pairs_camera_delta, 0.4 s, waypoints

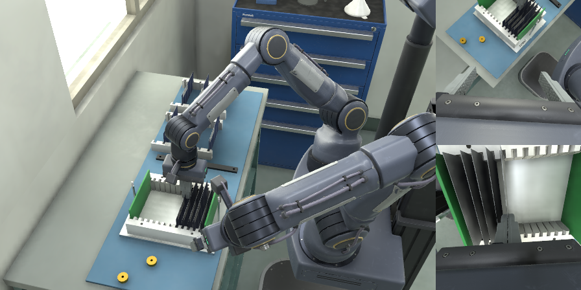R -87 134 1275, -1 74 67, -98 -15 16, 0. L 7 189 951, -23 29 93, 90 -29 31, 110. Base. Camera 1058, 0 -73 -68

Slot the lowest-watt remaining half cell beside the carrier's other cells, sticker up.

R: position x=+0 y=+0 z=+1 rotation rx=+0.0 ry=-0.1 rz=+0.0 grip=+8 | L: position x=+0 y=+0 z=+0 | base forward=+0 left=+0 turn_left=+0.0
